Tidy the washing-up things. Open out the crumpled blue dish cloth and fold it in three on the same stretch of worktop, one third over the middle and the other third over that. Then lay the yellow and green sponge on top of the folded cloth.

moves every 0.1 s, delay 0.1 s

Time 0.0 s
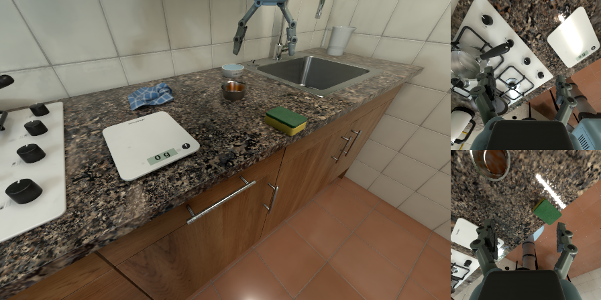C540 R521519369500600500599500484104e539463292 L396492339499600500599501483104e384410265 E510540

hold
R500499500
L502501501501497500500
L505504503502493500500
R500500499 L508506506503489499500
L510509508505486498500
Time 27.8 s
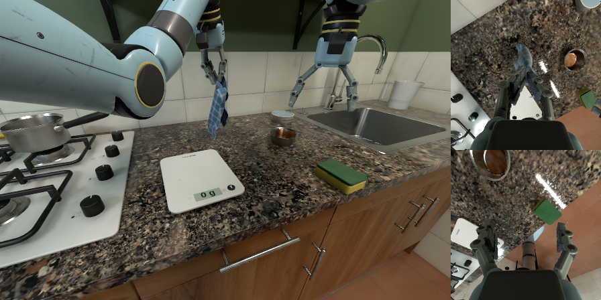C528 R556523357500600500591500459104e553468277 L491511396511594532598495483003e463503316 E524529

hold
L483507506501499501500
L468514511501497501500
L463520511499496501500
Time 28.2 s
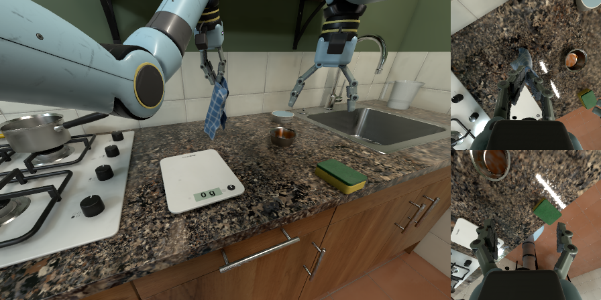C528 R556523357500600500591500459104e553468277 L489513397510594533599496484003e461504316 E524529

L467524507497496501500
L471528504495496501500
L472529503495497502500
L471529502495498502500
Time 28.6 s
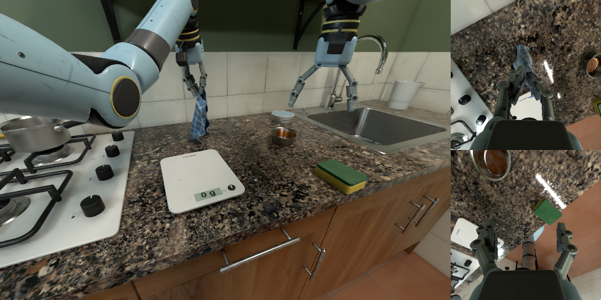C528 R556523357500600500591500459104e553468277 L473525401506596528599496490003e450508317 E524529

L471529502495498502500
L471529501495499502500
L471528501495500502500
L471527502496500502500
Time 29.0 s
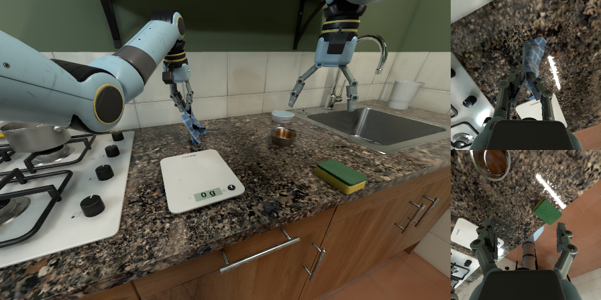C528 R556523357500600500591500459104e553468277 L462536402503598521600498492003e444509317 E524529

L471527502496500502500
L472526502496500502500
L473523502496500501500
L476521501497500501500
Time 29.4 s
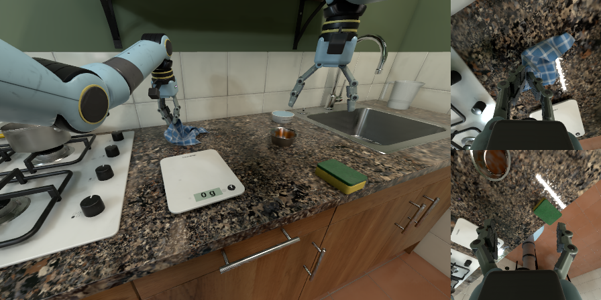C528 R556523357500600500591500459104e553468277 L449548403501599514600500492002e438509317 E524529

L476520501497500501500
L476520501497500501500
L478517502497500501500
L487510501
